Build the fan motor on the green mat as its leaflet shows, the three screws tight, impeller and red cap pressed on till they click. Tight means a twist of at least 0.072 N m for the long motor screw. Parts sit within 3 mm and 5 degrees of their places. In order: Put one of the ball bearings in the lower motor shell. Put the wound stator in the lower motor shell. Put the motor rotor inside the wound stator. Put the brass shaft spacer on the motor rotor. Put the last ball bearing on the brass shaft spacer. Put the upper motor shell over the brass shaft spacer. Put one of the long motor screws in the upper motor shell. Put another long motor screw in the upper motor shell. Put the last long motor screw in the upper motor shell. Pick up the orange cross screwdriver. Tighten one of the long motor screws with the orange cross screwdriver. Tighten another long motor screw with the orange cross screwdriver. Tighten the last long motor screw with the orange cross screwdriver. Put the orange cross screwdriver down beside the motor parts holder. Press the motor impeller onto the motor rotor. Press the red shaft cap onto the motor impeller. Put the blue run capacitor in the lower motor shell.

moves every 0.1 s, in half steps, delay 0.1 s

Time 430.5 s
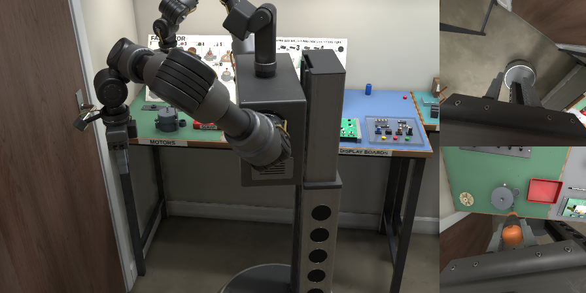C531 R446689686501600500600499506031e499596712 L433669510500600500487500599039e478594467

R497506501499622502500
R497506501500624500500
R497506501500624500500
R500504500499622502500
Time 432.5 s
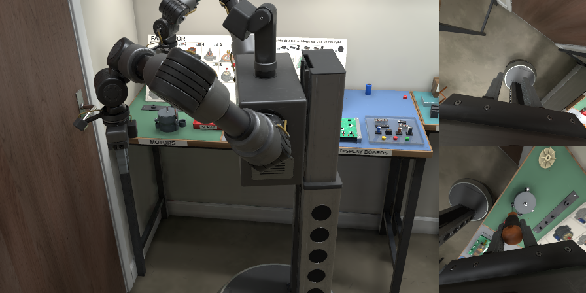C531 R446689686500600500441500581031e499599714 L432669510500600500487500599039e478594467

R500504500499622502500
R500502500499614502500
R498498499500576500500
R498492499500526500500
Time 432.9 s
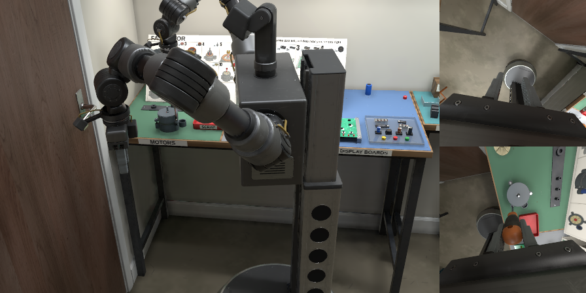C531 R446689686500600501519500598031e499600715 L433669511500600500487500599039e478594466

R500492500500464500500
R502494501499416502500
R502500501499388502500
R500500500500384500500
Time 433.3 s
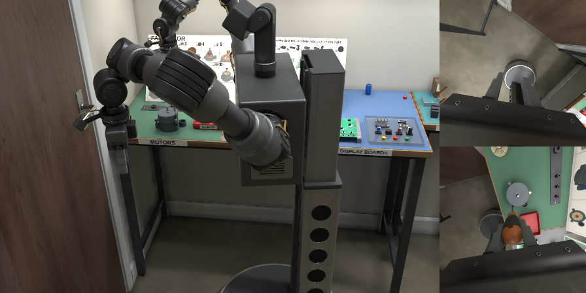C531 R446688686500600500506500600031e499599714 L432669510500600500486500599039e478594466

R500500500500384500500
R500498500501384498500
R500498500500382500500e499502502
R500498500502384501500
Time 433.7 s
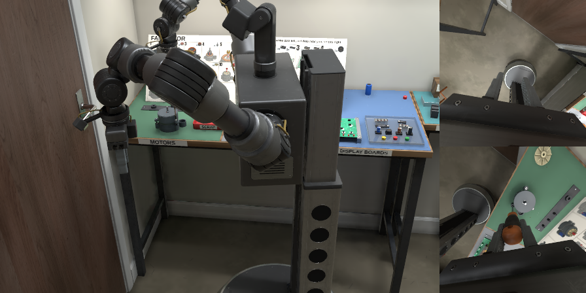C531 R446688686500600500433500574031e500599714 L432669511500600500487500599039e478594466

R500500500500384500500
R500500500500384500500
R500500500500382500500
R501500498500382500500
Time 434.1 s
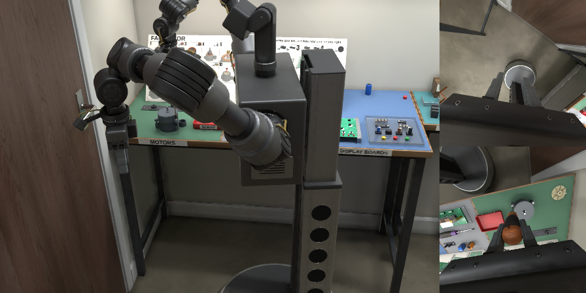C531 R446688686500600500400500505031e499598714 L432669511500600500487500599039e478593466

R501500498500382500500
R500500500500384500500
R500500500500384500500
R500500500500384500500
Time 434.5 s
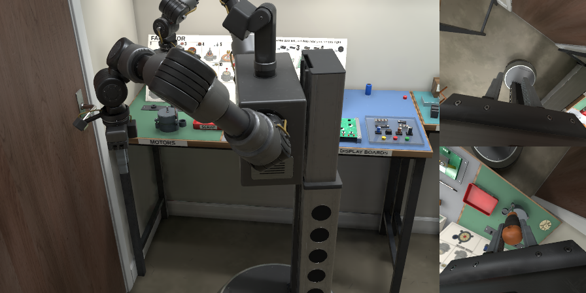C531 R446688686500600500428500431031e499597713 L432669511500600500487500599039e478593466

R500500500500384500500
R500498500499384502500
R500498500499382502500e503504502
R500498500500384500500
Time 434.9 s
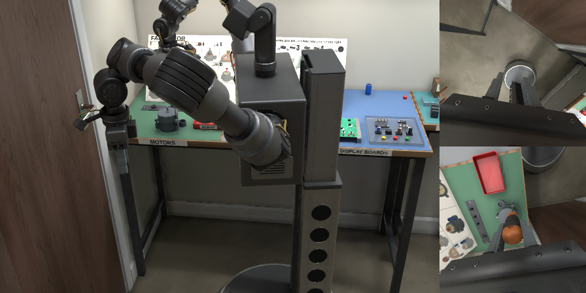C531 R446688686500600500498500400031e499597712 L432669511500600500487500599039e478593466

R502500501500384500500
R500500500500384500500
R500500500500382500500
R500498500500390500500
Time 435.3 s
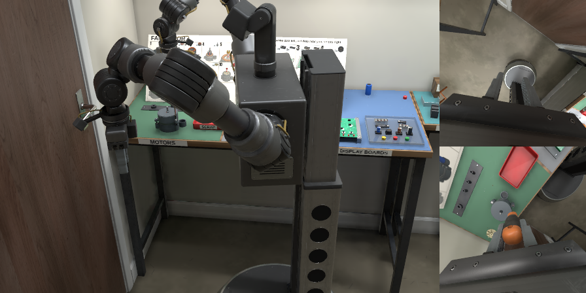C531 R446688686500600500570500429031e500597712 L432669511500600500486500599039e478594467

R500498500500426500500
hold
R500500500
R500500500500500500500
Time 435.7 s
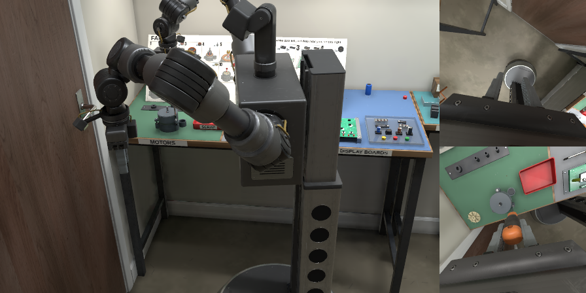C531 R446688686500600500596500474031e500596712 L432669511500600500487500599039e478594467

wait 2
R503504499
R503508499500508500500
R501508498500544500500
R498504499500584500500
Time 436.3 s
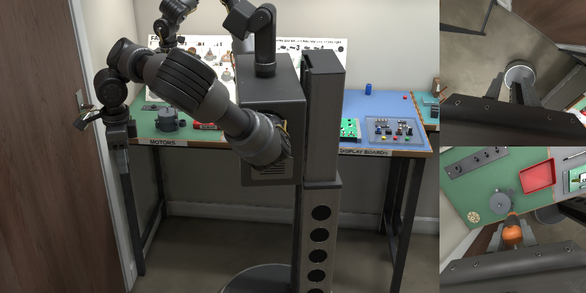C531 R446689686500600500596500472031e500596712 L432669510500600500487500599039e478594467

R498504499500610500500
R498504499499618502500
R500504500499618502500
R500504500499618502500
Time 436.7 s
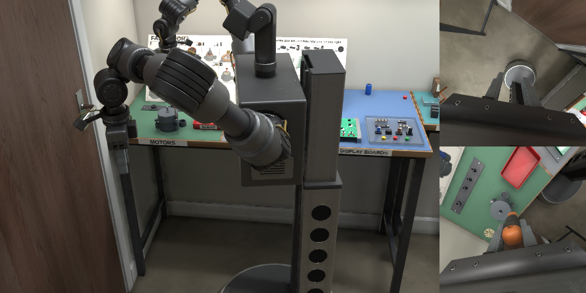C531 R446689686501600500559500420031e499597712 L432669510500600500487500599039e478594467

R497504501499618502500
R497502501500618500500e497510508
R497504501500618500500
R500504500500618500500
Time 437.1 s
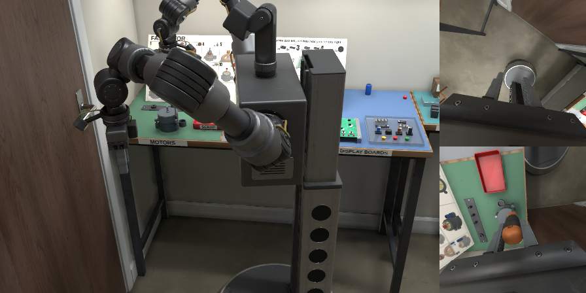C531 R446689686501600500484500401031e499597713 L433669510500600500487500599039e478594467

R500502500499618502500
R500502500499616502500
R500502500500618500500
R500502500500616500500
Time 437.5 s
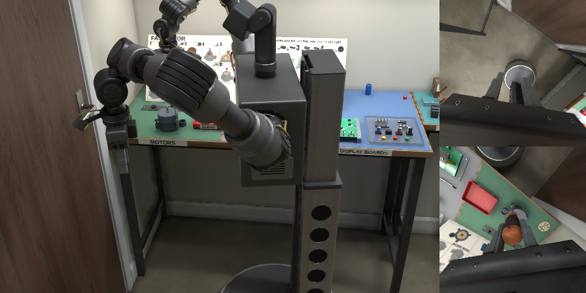C531 R446689686500600500418500443031e499598714 L433669510500600500486500599039e478594467

R498502499500620500500
R498502499500618500500
R500502500500616500500
R501502498499616502500
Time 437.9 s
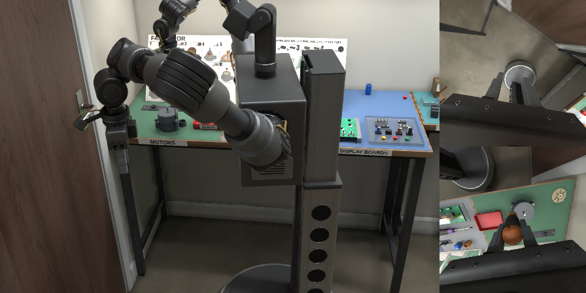C531 R446689686500600500402500519031e499599713 L433669510500600500487500599039e478594467

R501502498499616502500
R500502500499616502500
R500502500497616501500
R500504500497616501500
